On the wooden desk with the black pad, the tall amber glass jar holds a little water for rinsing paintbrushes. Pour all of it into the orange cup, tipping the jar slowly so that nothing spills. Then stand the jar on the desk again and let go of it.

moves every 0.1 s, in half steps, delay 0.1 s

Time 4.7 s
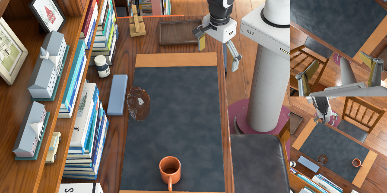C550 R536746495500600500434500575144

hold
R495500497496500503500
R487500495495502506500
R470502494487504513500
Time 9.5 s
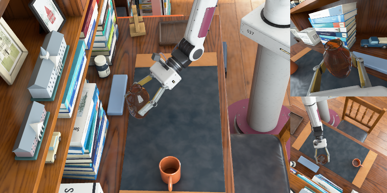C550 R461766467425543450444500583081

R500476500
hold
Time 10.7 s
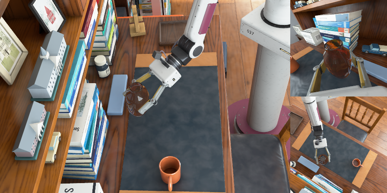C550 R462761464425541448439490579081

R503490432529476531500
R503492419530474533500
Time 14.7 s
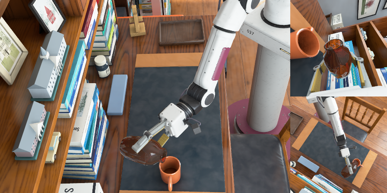C550 R468758408428518433487402488081

R503494499509498513500
R503494499509498513500
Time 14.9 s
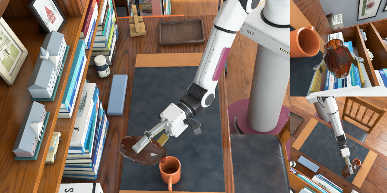C550 R468757408428517433491402485081

R503494499508498511500
R502494496508496511500
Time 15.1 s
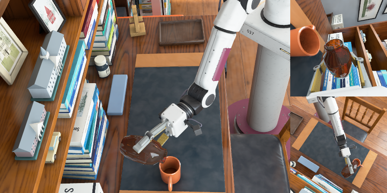C550 R469757408428516433494402483081

R502492496508496511500
R502492496510498512500
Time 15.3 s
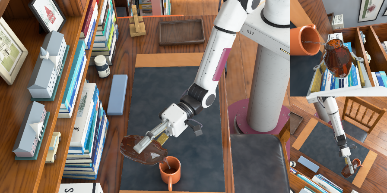C550 R469757408428515432497402481081

R502492496510498512500
R504494496510498512500
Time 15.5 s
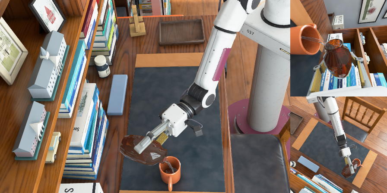C550 R469756408428515432500402479081

R504494496509498513500
R504494496509498513500
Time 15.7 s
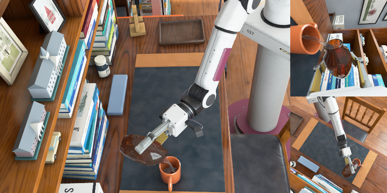C550 R469756407428514432503403476081

R504494497509498513500
R504492497510498512500
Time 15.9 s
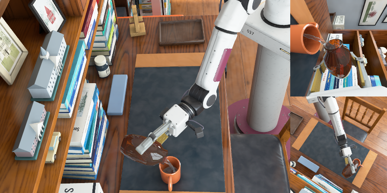C550 R469755407428513432507404474081

R504492497510498512500
R504492497510498512500
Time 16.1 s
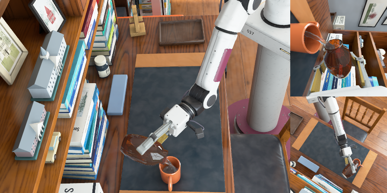C550 R470755407428513432510405471081

R506494496509498513500
R506492496511498514500
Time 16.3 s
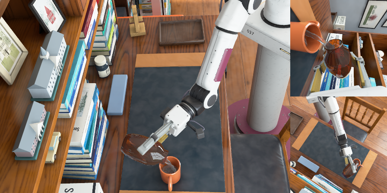C550 R470754407427512432513406469081

R509492496512498517500
R509492496513498518500
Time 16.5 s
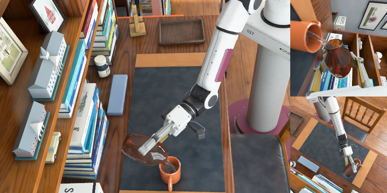C550 R470754406427511432517407467081

R510492494513498518500
R513492493515498519500
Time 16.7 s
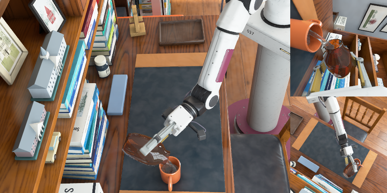C550 R471753406427510432521409464081

R513490493516498522500
R513490491517498524500
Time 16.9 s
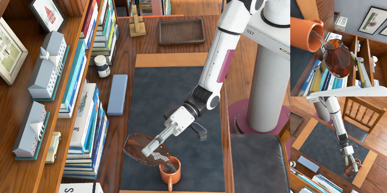C550 R472753405427510432526412460081

R513488491519498525500
R515490492520496526500
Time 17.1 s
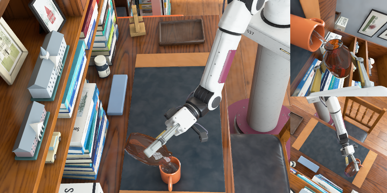C550 R473752405427508432531416456081

R518488491520498526500
R518486491520498526500
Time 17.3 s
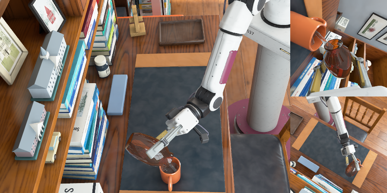C550 R474751404427507432537420452081

R519486489520498528500
R518488491521498529500
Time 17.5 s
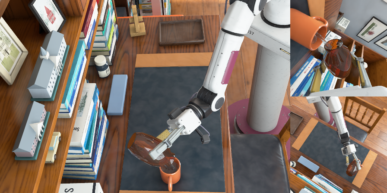C550 R476750403427505432543426448081

R518488491521498529500
R518490491520498526500
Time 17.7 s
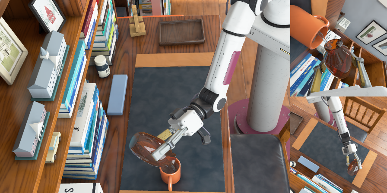C550 R477749403427504432549432445081

R514492494516500522500
R510494494511500514500
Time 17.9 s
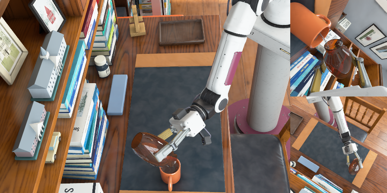C550 R478749402427502432553439441081

R506496496506500510500
hold
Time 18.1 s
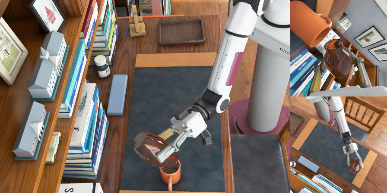C550 R479748402427501432555443440081

hold
R500500500
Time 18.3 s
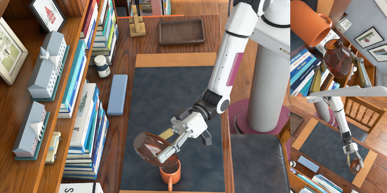C550 R479748402427501432556444439081

hold
hold
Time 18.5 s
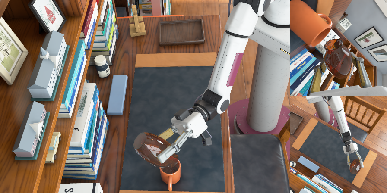C550 R479748402427501432556444439081

hold
hold
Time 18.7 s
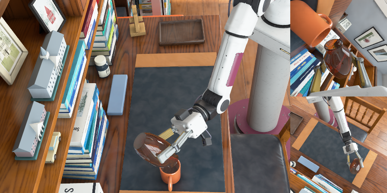C550 R479748402427501432557444439081

hold
hold
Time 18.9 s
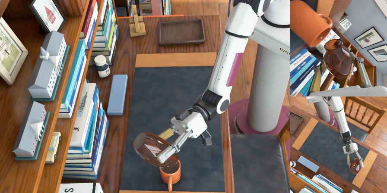C550 R479748402427501432557444439081

hold
hold
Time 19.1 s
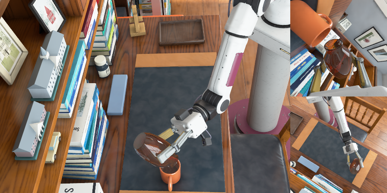C550 R479748402427501432556444439081

hold
hold
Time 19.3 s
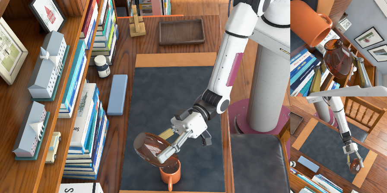C550 R479748402427501432556444439081

hold
hold
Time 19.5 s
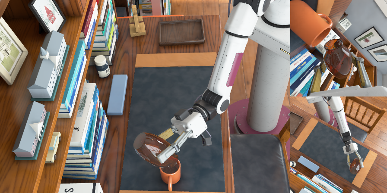C550 R479748402427501432556444439081

R499498502497500496500
R497498505494500490500
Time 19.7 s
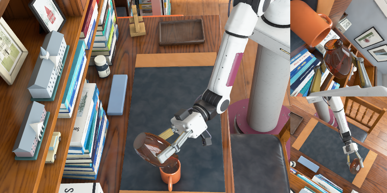C550 R479748402427501432556444439081

R493496510484500478500
R489496517476502468500
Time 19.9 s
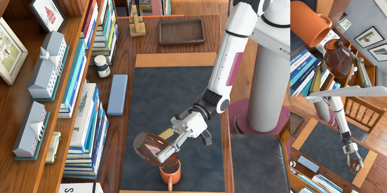C550 R479748402427501432555442440081

R484496523466502456500
R480496530458504445500
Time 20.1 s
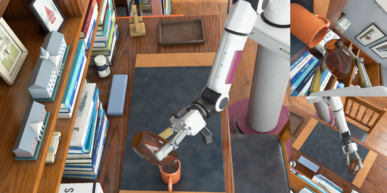C550 R478748403427503432550434444081

R477500536455506439500
R474504538452506435500
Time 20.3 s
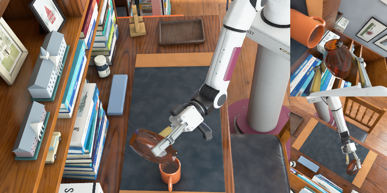C550 R477748405427506432539422452081

R472508542450508434500
R472508542450510434500
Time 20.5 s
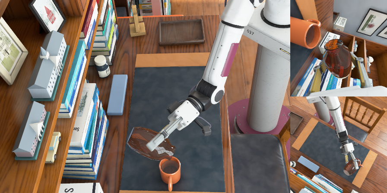C550 R475748408427510432524411462081

R472512542450512434500
R473512540450512434500
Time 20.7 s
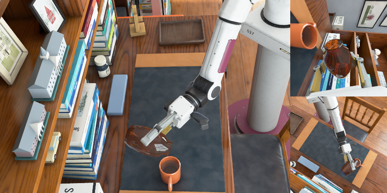C550 R473749411428513432507404474081

R473516540450514434500
R473518540450516434500
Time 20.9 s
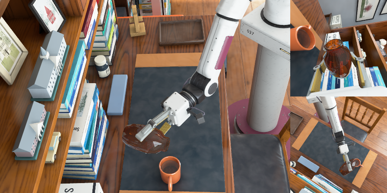C550 R471750414428517433489401487081

R474520538452518435500
R477522537452520435500
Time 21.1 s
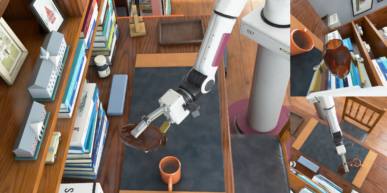C550 R469752417429520433472404500081

R477524536452520435500
R479524532452522435500
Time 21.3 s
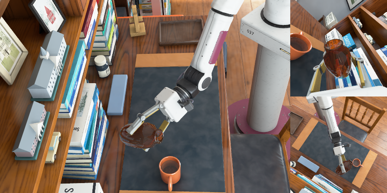C550 R467753420429524434457411514081

R479528532452522435500
R483528529451524437500
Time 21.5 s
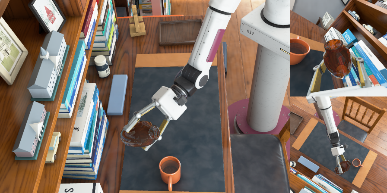C550 R465755423430528435444422527081

R484530528451526437500
R486532524453528438500
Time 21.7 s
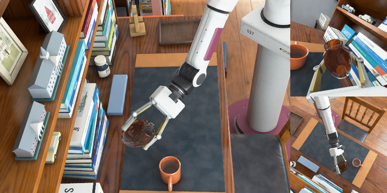C550 R464757425431531435434436540081

R489534521454528436500
R492536516454530436500
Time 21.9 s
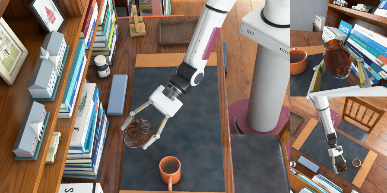C550 R463760427431534436428453552081

R493538514455530439500
R495538511458530445500
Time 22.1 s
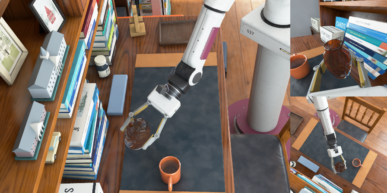C550 R462763428432538437427473562081

R495536509469522460500
R497532505
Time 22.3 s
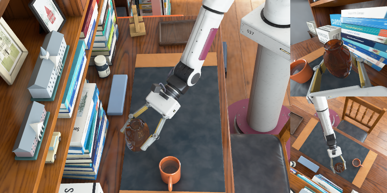C550 R462766429433541438429491570081

R498524504
R497516501497502496500
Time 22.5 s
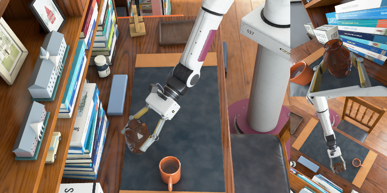C550 R461768429434542438431499573081

hold
hold
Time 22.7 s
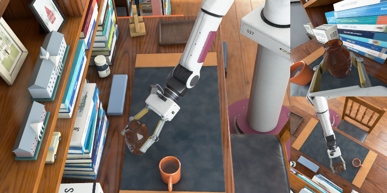C550 R461769429434542438432500573081

R500502500
hold
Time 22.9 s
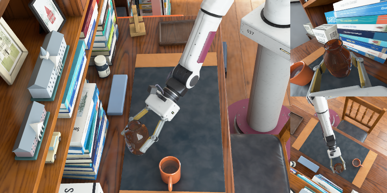C550 R461769429434542438432500573081

R500502500500500500500
hold
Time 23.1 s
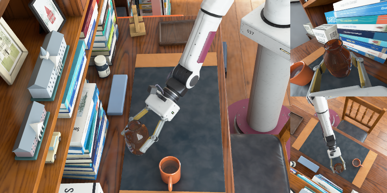C550 R461769429434542438432500573081

R500502500500500500520
hold
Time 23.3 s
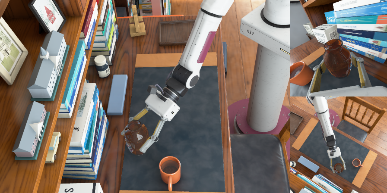C550 R461769429434542438432500573081

hold
hold
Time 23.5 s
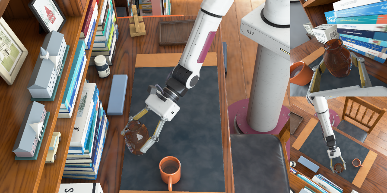C550 R461770429434542438432500573095

R500500500500500500540
R504498504500500500540
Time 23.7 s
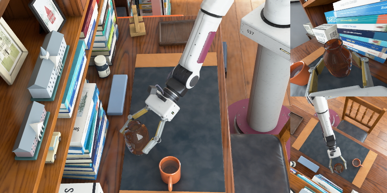C550 R461770429434542438432500573105

R512494511500500500530
R529482526
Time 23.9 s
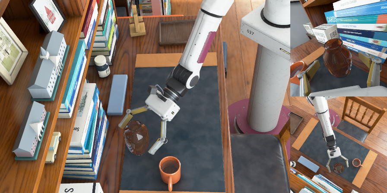C550 R461770430434542438432500573142

R545470543
R562452558
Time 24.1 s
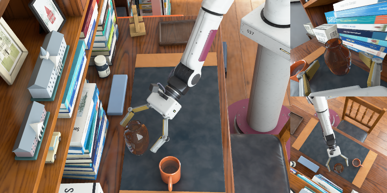C550 R463768431434542438432500573141

R572436570
R574424571
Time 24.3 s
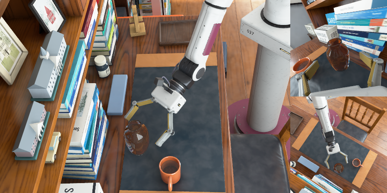C550 R468765436434542438432500573144

R569422567
R556436553
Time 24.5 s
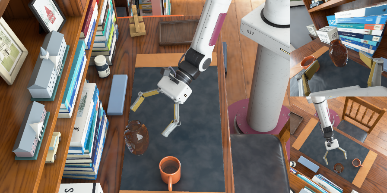C550 R472761440434542438432500573144

R540450536
R523470521
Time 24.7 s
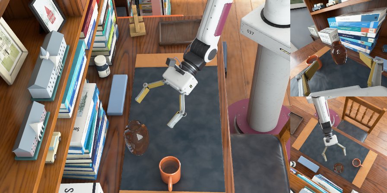C550 R478754445434542438432500573144

hold
R504494504
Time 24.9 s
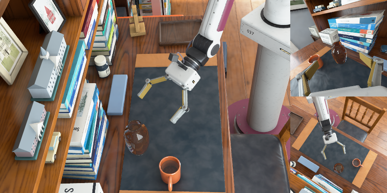C550 R480752447434542438432500573144

hold
hold
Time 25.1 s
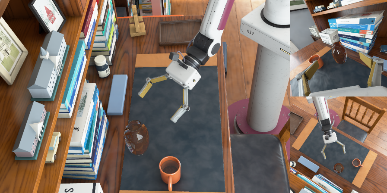C550 R480751447434542438432500573144

hold
hold
